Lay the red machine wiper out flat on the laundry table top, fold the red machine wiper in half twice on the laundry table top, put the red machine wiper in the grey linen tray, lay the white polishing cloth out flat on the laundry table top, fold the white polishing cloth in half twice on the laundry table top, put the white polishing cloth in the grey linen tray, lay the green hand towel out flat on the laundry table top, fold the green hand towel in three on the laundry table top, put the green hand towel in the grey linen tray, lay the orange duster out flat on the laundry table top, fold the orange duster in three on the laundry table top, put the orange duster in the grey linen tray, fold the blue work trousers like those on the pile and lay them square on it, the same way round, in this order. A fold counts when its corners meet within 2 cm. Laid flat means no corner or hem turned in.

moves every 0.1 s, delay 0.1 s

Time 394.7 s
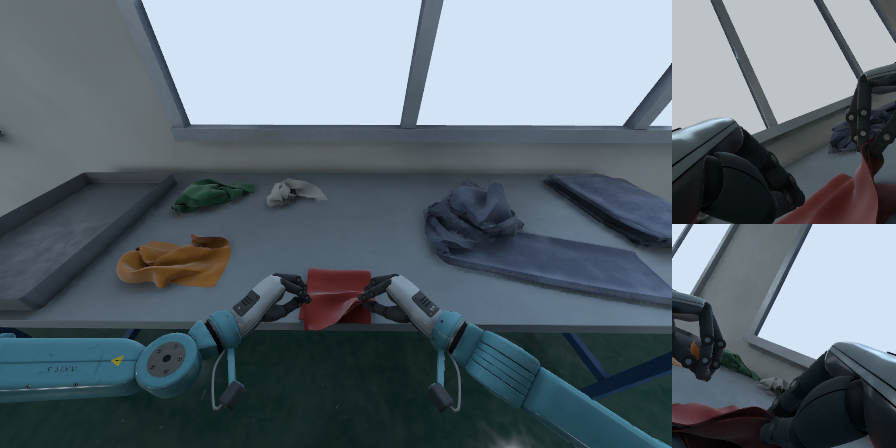C540 R515600312438568539470433568000t516538626i521552626m503549626e611595235 L484601312562568539470567432000t512451621i520455623m503448625e379563264 E500540

Lt506480490
Lt507480490i499514493
hold
hold
Li498513493
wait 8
L503503492t506482491i499512494m501510495
L506506483500501499500t505489494i499507496m501507496
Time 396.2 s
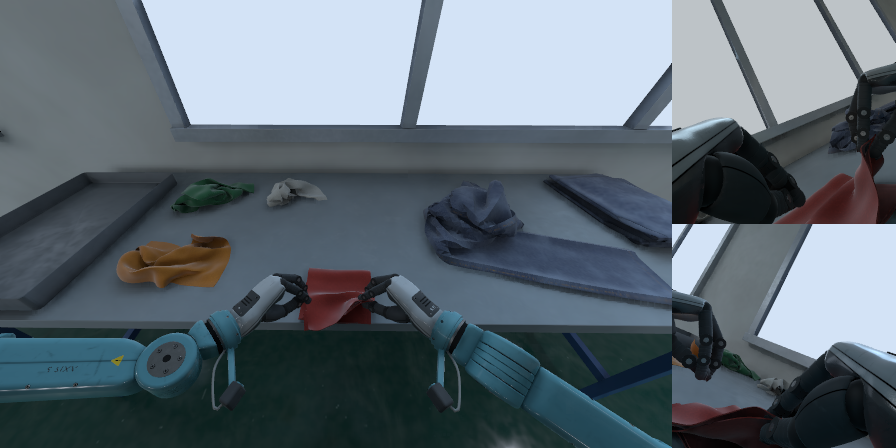C540 R515600312438568539470433568000t516538626i521552626m503549626e611595235 L484601312562568539470567432000t512451621i520455623m504448625e379563264 E500540

L508507479500502498500t504505501i501491502m500497499
L508508480t504509503i501492502m500498500e504509499
L506513486503498499500t504515503i501486502m500493500e507514501
L505518493508495500500t504512503i500492501m500497500
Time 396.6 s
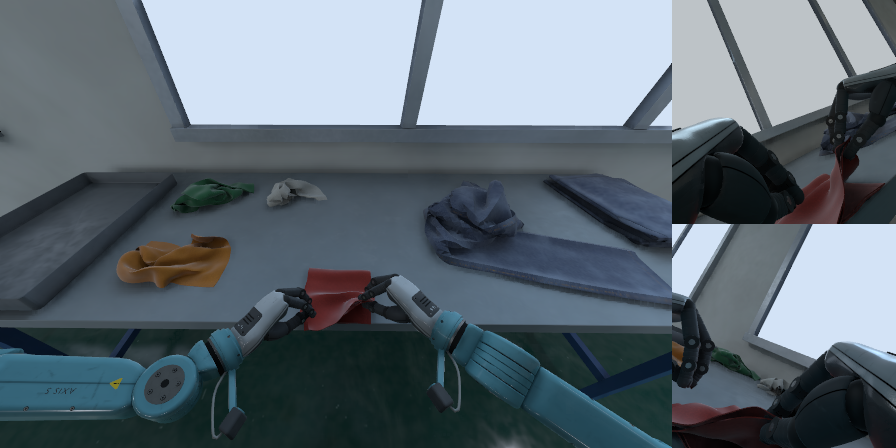C540 R515600312438568539470433568000t516538626i521552626m503549626e611595235 L487604304564567539470568433000t512452621i521451624m503446625e381568263 E500540

L504520496510493501500t504516503i500488502m500493500
L503518497510493501500t501513501i500488501m501490500
L502512503507495501500t500516500i500484500m501487500
L502505512t500517500i500483500m501486500
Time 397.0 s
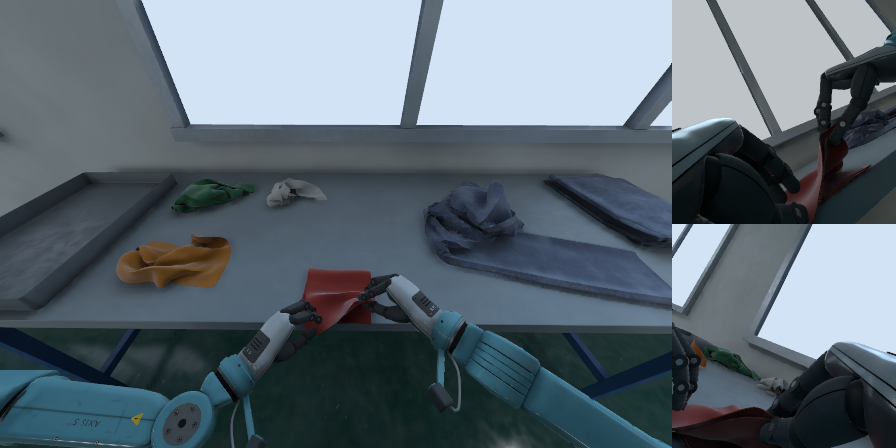C540 R515600312438568539470433568000t516538626i521552626m503549626e611595235 L488611303559561553476576440020t515471624i521435626m504436625e386578263 E500540

L501501517500500500500t500516500i500484500m500485500
L501499516t500499500i500502500m500499500
L500496509t500500501i500501500m500499500e501495506
L500494503t500501500i500499500m500498500
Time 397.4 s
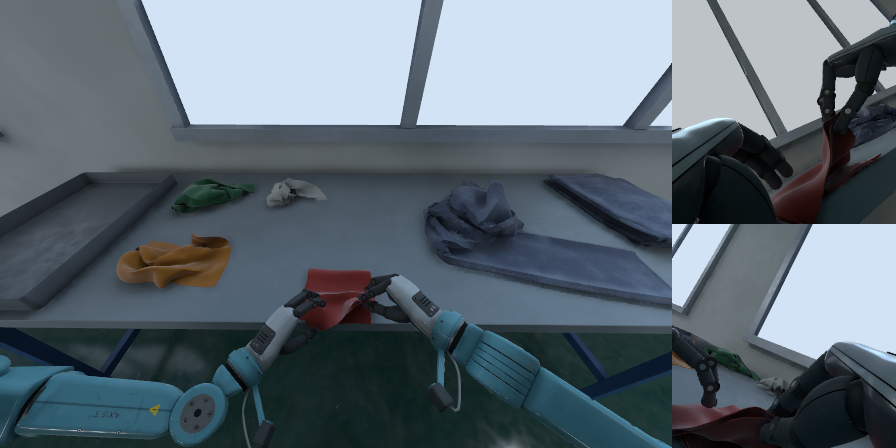C540 R515600312438568539470433568000t516538626i521552626m503549626e611595235 L489612309559560554476577440048t515485624i521421626m504422625e386577264 E500540

L499493501t499504500i500495500m500495500
L499493501500500500500t499500499i500499500m500499500
L500493502496503499500
L500494504492506499500t499496500i500503500m500503500
